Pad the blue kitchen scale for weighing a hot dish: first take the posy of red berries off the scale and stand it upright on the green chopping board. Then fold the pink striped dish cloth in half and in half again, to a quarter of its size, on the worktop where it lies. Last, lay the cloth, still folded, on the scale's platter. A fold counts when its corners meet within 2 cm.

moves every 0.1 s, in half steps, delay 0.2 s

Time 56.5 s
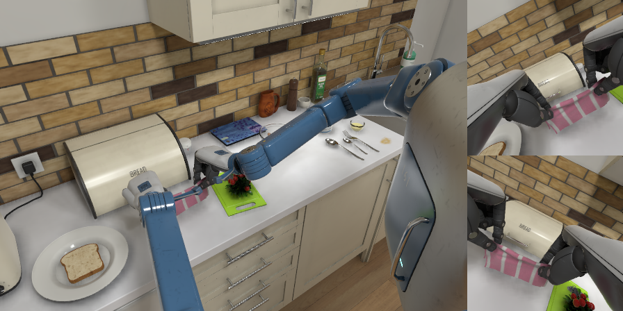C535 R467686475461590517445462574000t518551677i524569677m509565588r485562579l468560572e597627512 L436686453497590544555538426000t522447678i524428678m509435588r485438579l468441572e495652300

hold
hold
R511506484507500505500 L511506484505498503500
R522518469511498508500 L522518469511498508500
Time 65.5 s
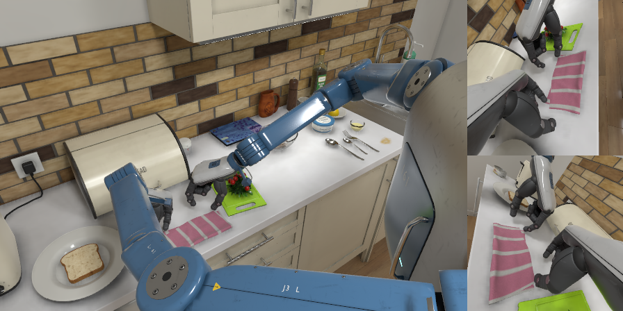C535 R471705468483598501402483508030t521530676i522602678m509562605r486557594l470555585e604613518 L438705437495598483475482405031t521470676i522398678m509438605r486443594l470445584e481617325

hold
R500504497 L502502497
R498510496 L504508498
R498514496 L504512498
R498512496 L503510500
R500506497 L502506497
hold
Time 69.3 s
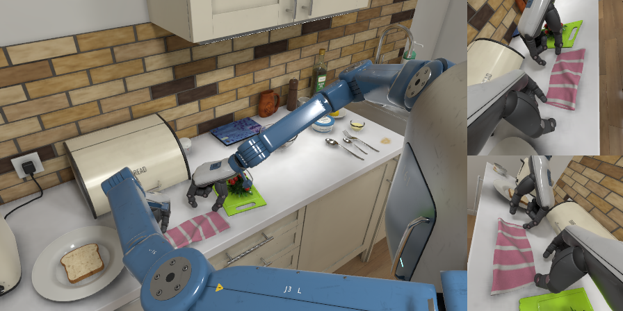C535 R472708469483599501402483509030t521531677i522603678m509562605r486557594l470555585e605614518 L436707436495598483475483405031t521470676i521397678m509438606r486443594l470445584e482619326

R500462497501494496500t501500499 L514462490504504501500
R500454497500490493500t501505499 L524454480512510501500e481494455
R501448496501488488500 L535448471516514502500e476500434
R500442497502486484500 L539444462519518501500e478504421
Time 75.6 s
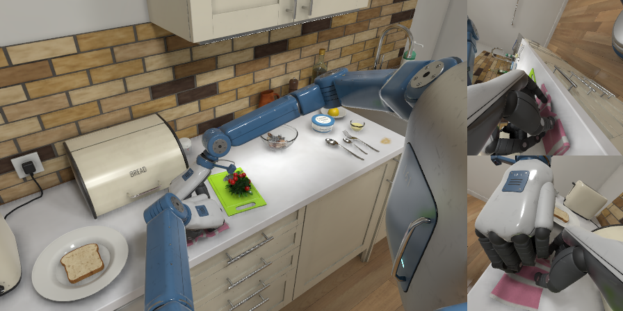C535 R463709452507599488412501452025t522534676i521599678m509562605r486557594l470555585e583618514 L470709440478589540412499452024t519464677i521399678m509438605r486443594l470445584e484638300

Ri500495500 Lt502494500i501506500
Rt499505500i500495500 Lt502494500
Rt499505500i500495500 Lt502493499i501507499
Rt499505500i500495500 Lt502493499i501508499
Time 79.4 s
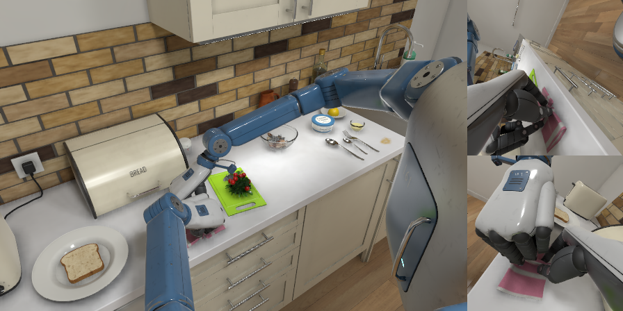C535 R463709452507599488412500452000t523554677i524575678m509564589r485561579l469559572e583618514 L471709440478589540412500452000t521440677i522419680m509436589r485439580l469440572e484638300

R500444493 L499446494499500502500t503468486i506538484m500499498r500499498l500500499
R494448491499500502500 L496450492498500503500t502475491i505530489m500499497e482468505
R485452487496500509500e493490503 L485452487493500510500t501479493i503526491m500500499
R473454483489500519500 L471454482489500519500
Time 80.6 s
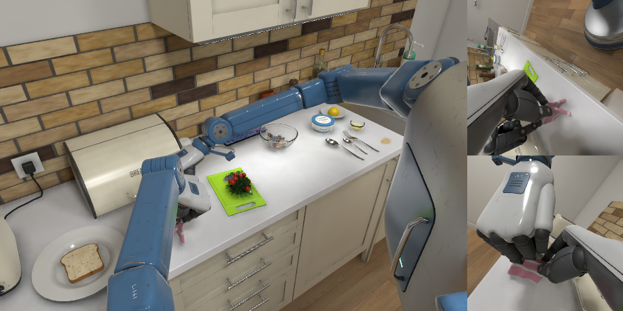C535 R448685444479594473417469454000t523554677i524575679m509564589r485561579l469559572e586616516 L455685431452584525418466455000t522440678i523419680m509436589r486438579l468440572e472614298

hold
hold
hold
L504500498
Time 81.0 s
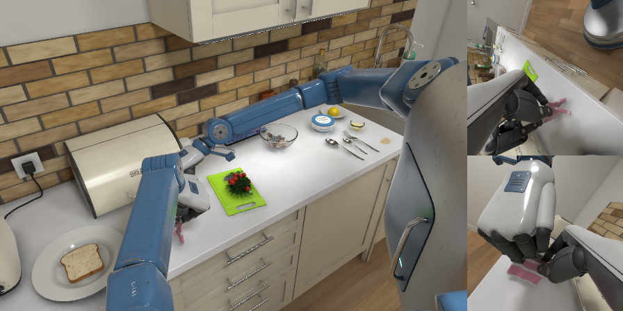C535 R448685444479594472417468454000t523554677i524575679m509564589r485561579l469559572e586616516 L455685431452584525418466455000t522441678i524419680m509436589r486438579l468440572e472613298

hold
hold
hold
hold
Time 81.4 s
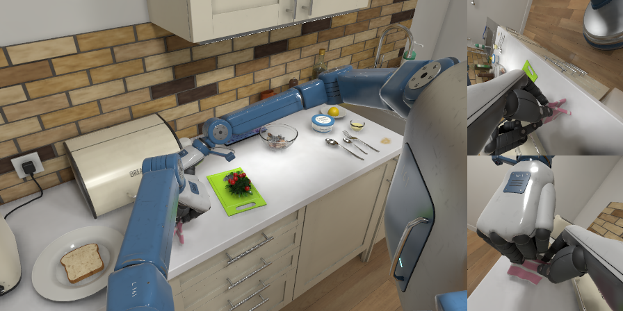C535 R448685444479594472417468454000t523554677i524575679m509564589r485561579l469559572e586616516 L455685431452584525418466455000t523441678i524419680m509436589r486438579l468440572e472614298

hold
hold
hold
hold
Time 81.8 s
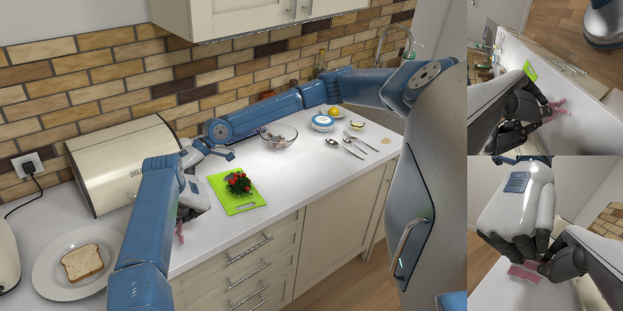C535 R448685444479594472417468454000t523554677i524575679m509564589r485561579l469559572e586616516 L455685431452584525418466455000t523441678i524419680m509436589r486438579l468440572e472614298

hold
hold
hold
hold
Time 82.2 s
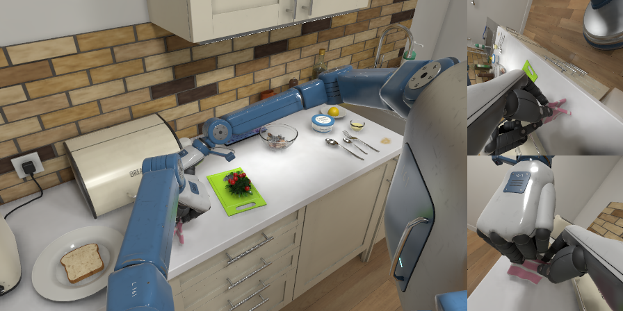C535 R448685444479594472417468454000t523554677i524575679m509564589r485561579l469559572e586616516 L455685431452584525418466455000t523441678i524419680m509436589r486438579l468440572e472614298

hold
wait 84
R515506506498500506500 L517508507498500506500
R531518515495500511500 L533518516495500511500
R546530522492500514500 L548528522492502514500t501476491i503528490r499500500
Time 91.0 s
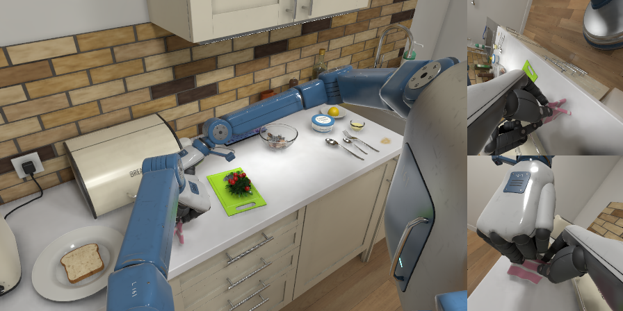C535 R448685444479594472417467454000t523554677i524575679m509564589r485561579l469559572e586616516 L455685431452584525418466454000t523441678i524419680m509436589r486438579l468440572e472614298

R549532524494500513500 L548528522492500514500t502472489i504532487
R546534522 L547530521497500508500t502468487i505536485
R541534519500502500500 L542532517500500500500t503464485i507539483
R537534516503500495500 L538534515503500495500t504461483i508543481
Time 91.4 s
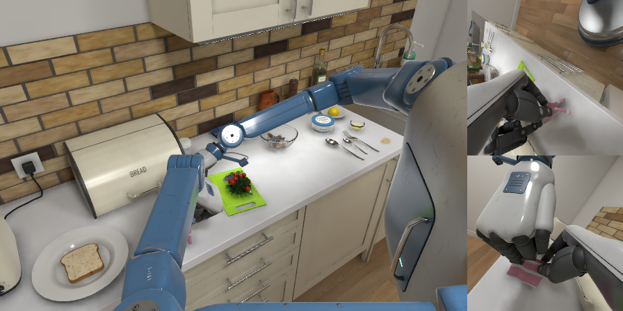C535 R456691448470590468421458456000t523554677i524575679m509564589r485561579l469559572e596617516 L463691436444580521421457456000t522440678i522420680m509436589r485439579l468440572e473614304

R537534516503500495500 L537534516503500495500t503465485i507539483e514522522
R539532518503500495500 L539530518503502495500t504461483i508543481
R542532520 L541528519502502497500t505458480i509546478
R539524520502500497500e519496501 L541524519502500497500t504461482i508543480
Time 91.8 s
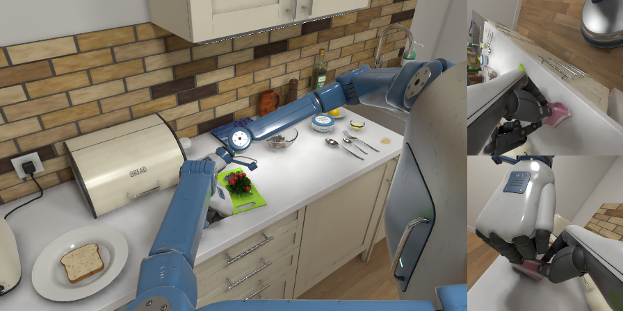C535 R464698452472591469420460456000t523554677i524575679m509564589r485561579l469559572e602617517 L470698440446582522420459456000t522440678i522420680m509436589r485439579l468440572e476619309

R539524518502500494500 L539522518502500497500t503468487i507536485m500500499r500499499l500500499
R534518514502500494500 L537518514503500495500t503471489i506534487
R531518512503500495500 L529516511503500495500t502477492i505527491
R517508507502500497500 L518508505t502478492i505526491l501500500
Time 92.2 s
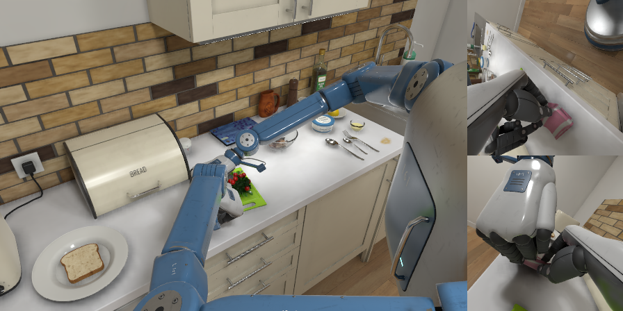C535 R472704457475592470418463456000t523554677i524575679m509564589r485561579l469559572e607615518 L478704444448583523419462456000t522440678i522419680m509436588r485438579l468440571e479622313

Li504526491l501500501
Lt500474490i502527490m500500501r500501501
Lt500474491i502525491
R502496497 Li504523492
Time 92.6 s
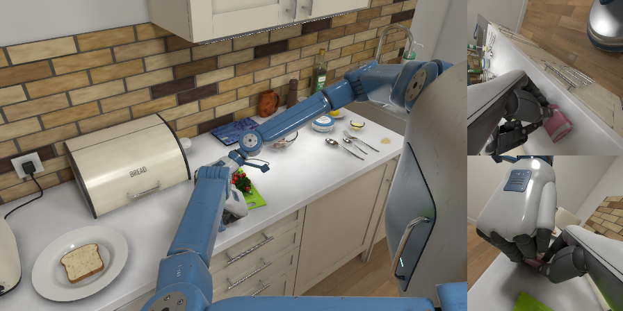C535 R475706458476593471418465455000t523554677i524575679m509564589r485561579l469559572e609614518 L481706446450583523419464455000t522443678i524422680m509436588r485438578l468440571e480625314

Lt502474491
hold
R504496498 L503496500
hold
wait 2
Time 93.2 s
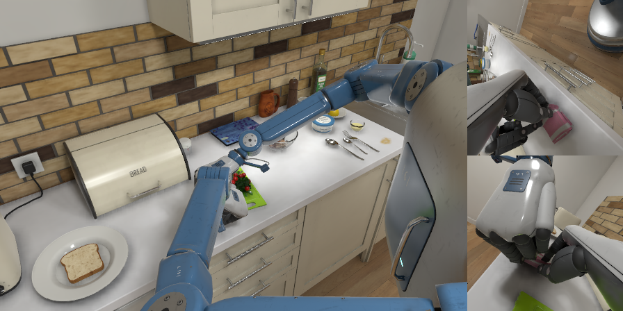C535 R475706458476593471418465455000t523554677i524575679m509564589r485561579l469559572e609614518 L481706446450583524418464455000t522444679i523423679m509436589r485439579l468440572e480625314

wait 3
Rt503537484i507463482 Lt502476492i504522492l501501501
Rt502522491i504479490m500500503r500499502l501498503 L502496497t501488495i502509497m500501505r500502503l502502503
Rt500498498i500506499m500499507r500498505l501498504 Lt500507498i499490500m500503511r500502505l502504506
R502496497t498484500i497520500m499498515r500497512l501498507 Lt499518498i497480500m500501509r500503512l500501508
Rt497481501i495521500m499497512r500498510l500498506 Lt499519499i498481498m500501510l500501506
Ri497515500m500499508l500499503 Lt500512500i499489499m500500507
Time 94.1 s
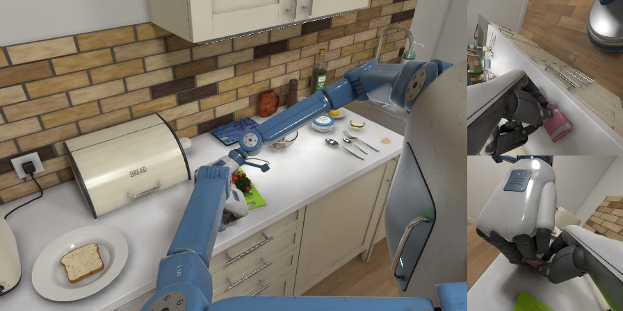C535 R475706459476593471418465455000t524555676i525576678m509564593r486559582l469558575e609614518 L481705446450583524418464455000t522445677i523422680m509438595r486441583l469443575e480625314

Rt500496500i499504500r500500503l501500502 Li500498499m500500503r500500503l501500502
Rl501500502 Lm499500501l501500502
Ri500499500l501500502 Li500501500l501500502
Rl500500503 L503496500m500500501l501500502
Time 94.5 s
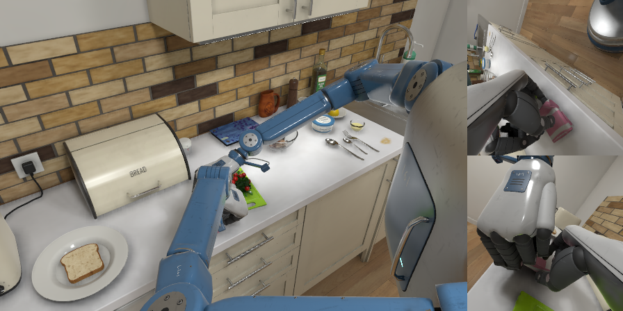C535 R475705458476593471418465455021t521537676i521596678m509561606r486557593l469556581e609614518 L481705446450583524418464455020t521463677i522404678m509438604r486443593l469444582e480625314

R504496498 Ll501501502
L504496498
R507494500 L507494500
R517490507 L521490508
R528482512 L534480511e513512516
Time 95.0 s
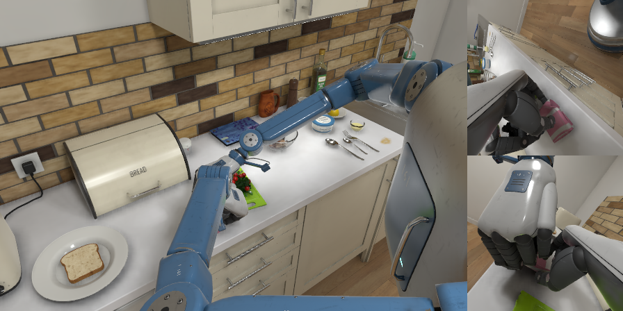C535 R475705459476593471418465455020t521537676i521596678m509561606r486557594l469556584e609613518 L482705446450583524418464455020t521463677i522404678m509438605r486443594l470445585e480625314

R531478515502500497500 L540468506
R526474508505498493500 L535454493
R516470502508498486500 L521438478
R507464497511498478500e477474508 L504432463500500497500
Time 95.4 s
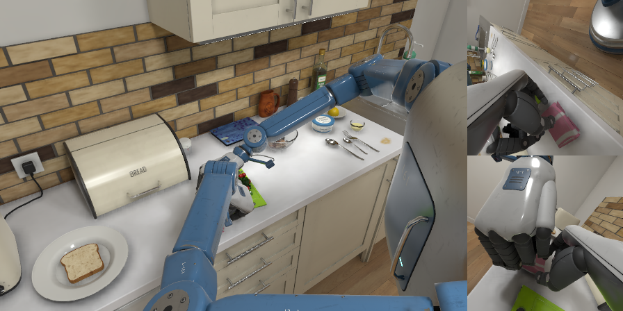C535 R480703461477593472417466455020t521537676i521596678m509561606r486557594l469556584e613609519 L487702448450583524418464455020t521463677i522404678m509438605r486443594l470445585e481626316

R502462494514500473500 L475432456498494489500
R505464489517500473500 L446438452495486479500
R506472487524502487500 L421444456492480473500
R509482484530502502500 L408450457492478470500
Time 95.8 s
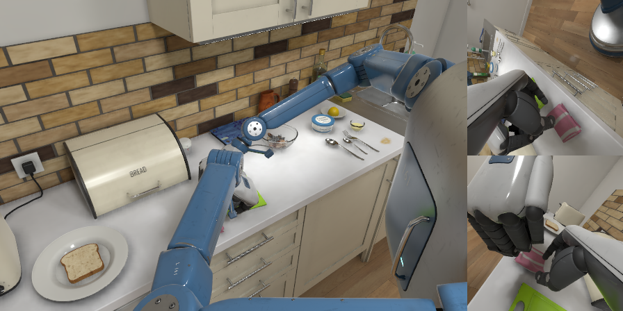C535 R482698462490597478414480453020t521537676i521596678m509561606r486557594l469556584e610602522 L488690442451584523418466454020t521463677i522404678m509438605r486443594l470445585e477621310

R511490481533500509500 L401452457492476470500
R512492479535500510500 L402452455492476470500
R509494477536500511500 L400452454492478470500
R509496477536500511500 L397454452492478470500e489470505
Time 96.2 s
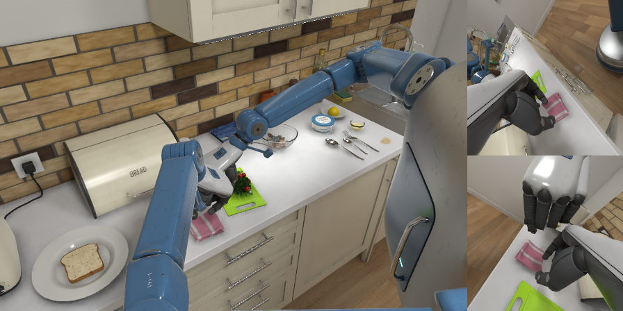C535 R484694461493600497413492452020t521537676i521596678m509561606r486557594l469556584e609599522 L472680433467593514420479444020t521463677i522404678m509438605r486443594l470445585e474618303

R509496477536500511500 L396454454492476470500
R509498477536500511500 L398454453491476471500
R509498477536500511500 L417460461493480475500
R509498477536500511500 L440470470494486481500
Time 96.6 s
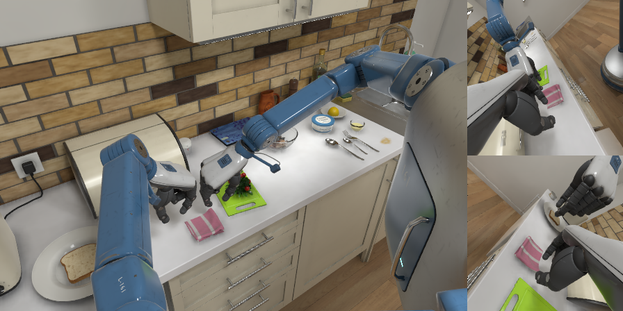C535 R484693459485597521413497451020t521537676i521596678m509561606r486557594l469556584e608604521 L452671424486599505426493433020t521463677i522404678m509438605r486443594l470445585e472613301

R509498480530500509500 L470484484
R509500484523500506500 L489492492
R506500492513500502500
hold
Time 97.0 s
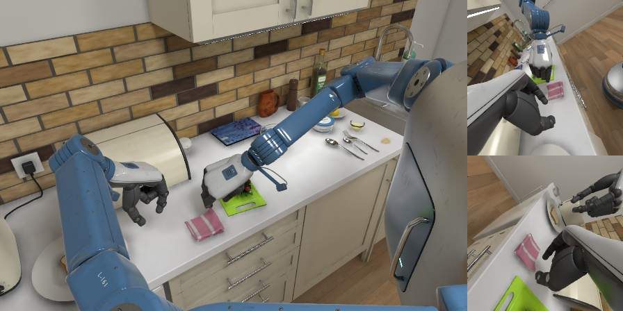C535 R485692457478588543412501452020t521537676i521596678m509561606r486557594l469556584e606613518 L439665418501600501433502426020t521463677i522404678m509438605r486443594l470445585e471609304

hold
hold
hold
R502498497
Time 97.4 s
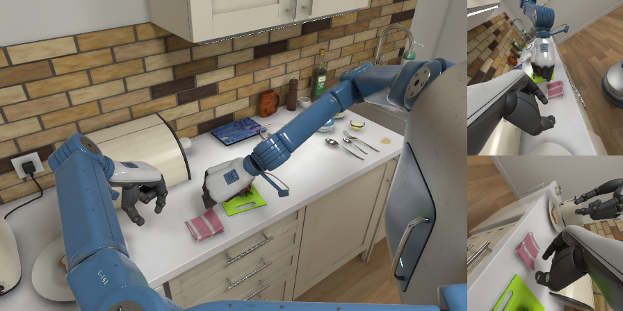C535 R485692456477585548412503452020t521537676i521596678m509561606r486557594l469556584e605616517 L439665418500600500433500426020t521463677i522404678m509438605r486443594l470445585e471609304

hold
R502500497
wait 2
R501496498
hold
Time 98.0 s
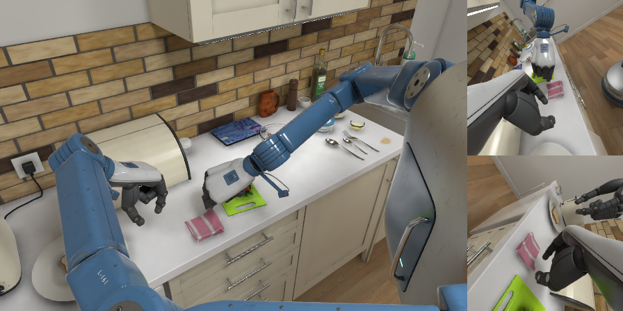C535 R485692456477585548412503452020t521537676i521596678m509561606r486557594l469556584e605616517 L439665418500600500433500426020t521463677i522404678m509438605r486443594l470445585e471609304

R498504496497500500500
R493520493494502498500
R487538491488504496500
R484548489483504496500
R484550491485504497500
R490546493491502499500
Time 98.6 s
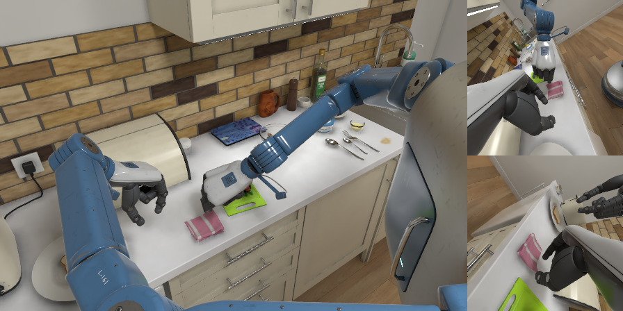C535 R484696455479587544412502453020t521537676i521596678m509561606r486557594l469556584e604618516 L439665418500600500433500426020t521463677i522404678m509438605r486443594l470445585e471609304

R498538496
R502526497
R503518495
R502512497
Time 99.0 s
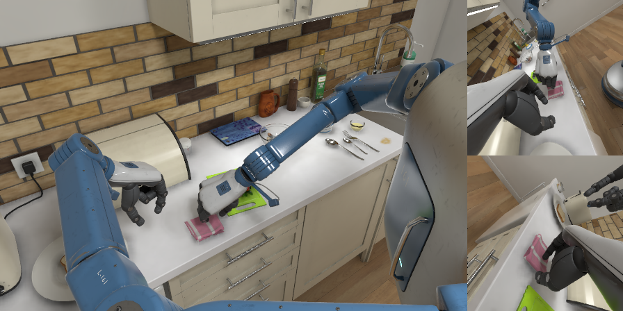C535 R481706454482590538411501455020t521537676i521596678m509561606r486557594l469556584e603623514 L439665418500600500433500426020t521463677i522404678m509438605r486443594l470445585e471609304

R503510500 L502498497
R503506500
hold
hold
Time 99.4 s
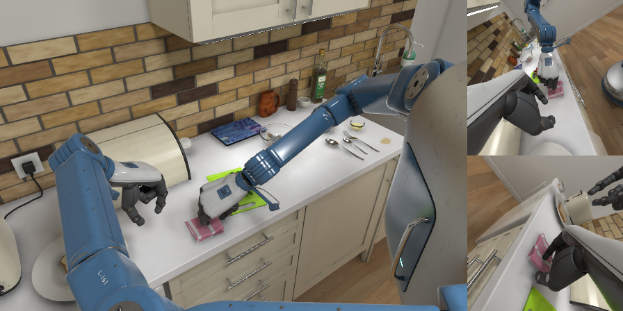C535 R481709454481590538411500454020t521537676i521595678m509561606r486557594l469556584e603625513 L439665418500600500433500426020t521463677i522404678m509438605r486443594l470445585e471609304

Rt500502500i500497500
Rt500504500i500496500
Rt501504500i501495500
Rt501504500i501495500
Rt501504500i501495500
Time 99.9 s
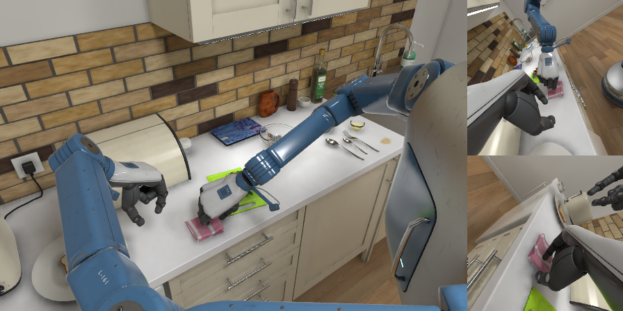C535 R481709454480590538411500454018t520539676i521594678m509561606r486557594l469556584e603625513 L439665418500600500433500426020t521463677i522404678m509438605r486443594l470445585e471609304

Ri501494500
Rt501503500i501494500
Rt500503500i501493499
Rt500503500i501492499
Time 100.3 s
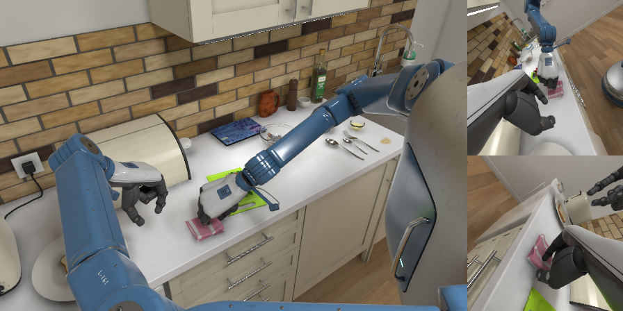C535 R481709454480590538411500454011t521543676i521591679m509561606r486557594l469556584e603625513 L439665418500600500433500426020t521463677i522404678m509438605r486443594l470445585e471609304

Rt500504500
Rt500504500i501494500
Rt500504500i501494500
Rt500504500i500499499
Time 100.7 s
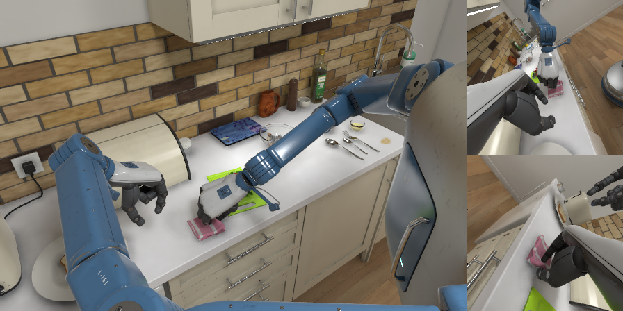C535 R481709454480590538411500454005t521547676i522585678m509561606r486557594l469556584e603625513 L439665418500600500433500426020t521463677i522404678m509438605r486443594l470445585e471609304

Rt500504500i500500499
Rt500504500
Rt500504500
Rt500505500
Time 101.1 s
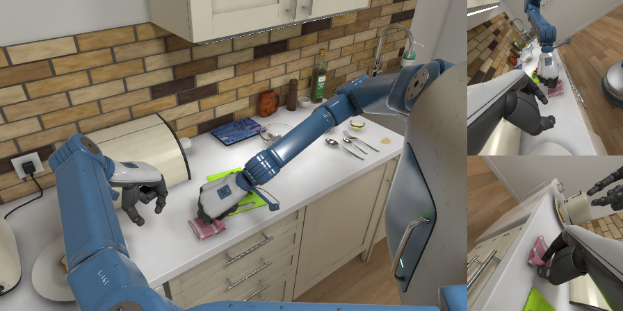C535 R481709454480590538411500454000t521552677i522583678m509562606r486557594l469556584e603625513 L439665418500600500433500426020t521463677i522404678m509438605r486443594l470445585e471609304

Rt500505500
Rt501505500
Rt501505500
Rt500505500
